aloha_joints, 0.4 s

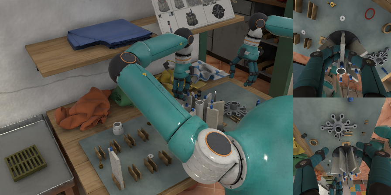R joints 98 94 -48 117 118 -90 -127, 428 -251 188, 0 26 -97, -100 0 0, 69, tips 0 -44 146, 12 42 147, -12 43 146. L joints 137 45 -87 93 -65 88 7, 474 11 180, -3 1 -100, 37 -93 -2, 4, tips 0 12 145, 12 -10 146, -12 -9 146. Torso joints 379. Base. Camera -257 574 753, 74 -41 -53, -51 -86 -6
[2.396, 0.793, -1.520, 1.622, -1.133, 1.536, 0.121, 0.03, 0.000, 0.012, 0.145, 0.012, -0.010, 0.146, -0.012, -0.009, 0.146, 1.718, 1.633, -0.842, 2.037, 2.053, -1.576, -2.224, 0.55, 0.000, -0.044, 0.146, 0.012, 0.042, 0.147, -0.012, 0.043, 0.146, 0.379, 0.000, 0.000, 0.000]

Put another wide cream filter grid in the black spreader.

[2.392, 0.793, -1.521, 1.625, -1.137, 1.531, 0.123, 0.00, 0.000, -0.012, 0.132, 0.012, 0.007, 0.138, -0.012, 0.009, 0.138, 1.718, 1.633, -0.842, 2.037, 2.053, -1.576, -2.224, 0.55, 0.000, -0.044, 0.146, 0.012, 0.043, 0.147, -0.012, 0.043, 0.146, 0.379, 0.000, 0.000, 0.000]
